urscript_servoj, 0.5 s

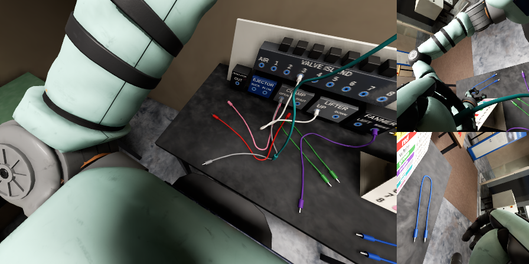R joints 135 74 -134 107 -109 137 -82, 356 -352 263, -30 17 -94, -50 -87 0, 12, tips 15 22 90, 14 57 92, 5 37 62. L joints 130 12 -37 35 154 -130 -23, 410 -137 543, 38 -13 -92, 67 72 17, 2, tips 15 -27 90, 16 -47 91, 6 -38 53. Torso joints 274. Base. Head 30 56. Camera 101 33 535, 40 28 -87, 50 -87 -5
servoj([2.3576, 1.2965, -2.3357, 1.8598, -1.9102, 2.3832, -1.4329]) # right
rq_move(216) # right
set_thumb([0.015, 0.022, 0.090]) # right
set_index([0.014, 0.057, 0.092]) # right
set_middle([0.005, 0.037, 0.062]) # right
servoj([2.2769, 0.2038, -0.6373, 0.6097, 2.6929, -2.2751, -0.4031]) # left
rq_move(247) # left
set_thumb([0.015, -0.027, 0.090]) # left
set_index([0.016, -0.047, 0.091]) # left
set_middle([0.006, -0.038, 0.053]) # left
set_torso([0.274])
set_base([0.000, 0.000, 0.0000])
set_head([0.5220, 0.9773])

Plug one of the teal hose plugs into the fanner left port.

set_thumb([0.014, 0.022, 0.091]) # right
set_index([0.014, 0.058, 0.091]) # right
servoj([2.2921, 0.1918, -0.6273, 0.5755, 2.6763, -2.2826, -0.4130]) # left
rq_move(255) # left
set_thumb([0.017, -0.043, 0.081]) # left
set_index([0.019, -0.033, 0.081]) # left
